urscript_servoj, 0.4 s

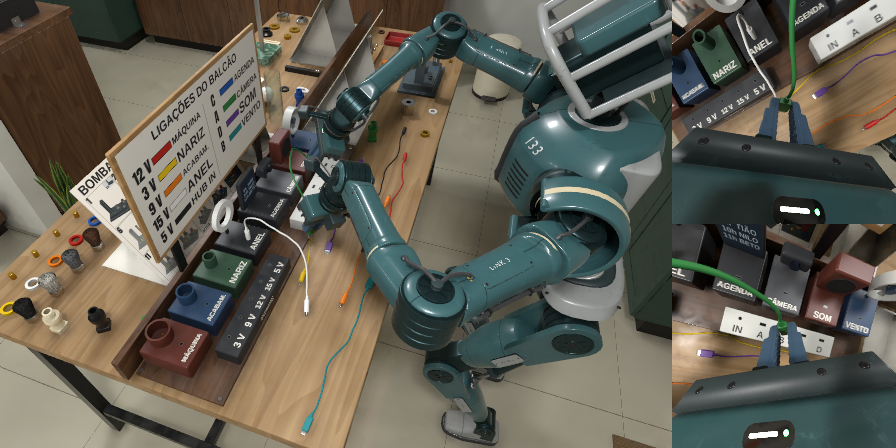R joints 107 10 -112 79 -101 66 43, 601 -20 163, 51 -3 -86, 44 -85 29, 12. L joints 105 55 -103 113 -102 65 18, 514 205 170, 45 -13 -88, -64 -74 -22, 16. Torso joints 354. Base. Camera 247 817 886, 22 -64 -73, -94 -33 0
servoj([1.8603, 0.1812, -1.9462, 1.3856, -1.7560, 1.1531, 0.7450]) # right
rq_move(228) # right
servoj([1.8291, 0.9572, -1.8062, 1.9682, -1.7880, 1.1337, 0.3160]) # left
rq_move(219) # left
set_torso([0.354])
set_base([0.000, 0.000, 0.0000])

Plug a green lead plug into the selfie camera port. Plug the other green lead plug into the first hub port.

servoj([1.8347, 0.1904, -1.9874, 1.3863, -1.9581, 1.0266, 1.0871]) # right
rq_move(255) # right
servoj([1.7622, 0.9560, -1.7719, 2.0216, -1.9870, 0.9955, 0.6295]) # left
rq_move(255) # left
set_base([0.000, 0.000, 0.0001])
